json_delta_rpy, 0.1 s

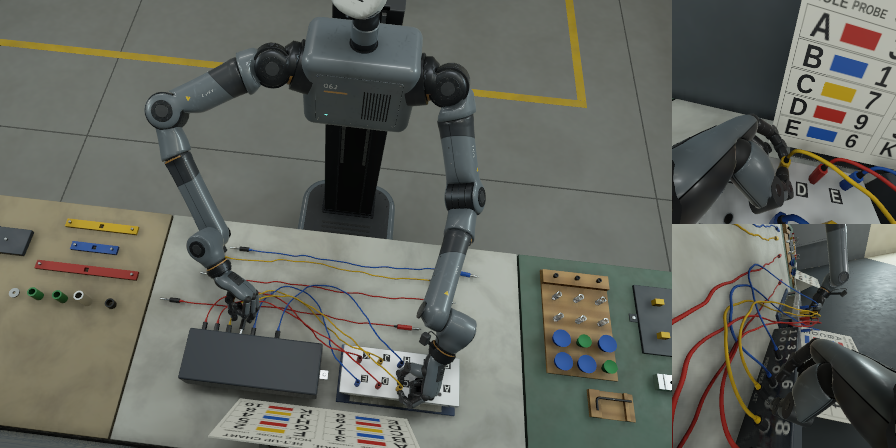R 634 -236 74, 70 0 -71, 14 98 14, 11, tips 16 27 123, 25 66 125, 6 44 75, -13 40 67. L 766 188 101, 15 -71 -69, -91 -36 18, 1, tips 16 -33 107, 25 -57 110, 6 -45 63, -14 -43 56. Base. Camera 965 23 1394, -44 -3 -90, -12 99 3

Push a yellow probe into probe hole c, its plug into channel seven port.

{"left": {"position": {"x": -0.3, "y": -0.1, "z": -1.9}, "grip": 0.00}}
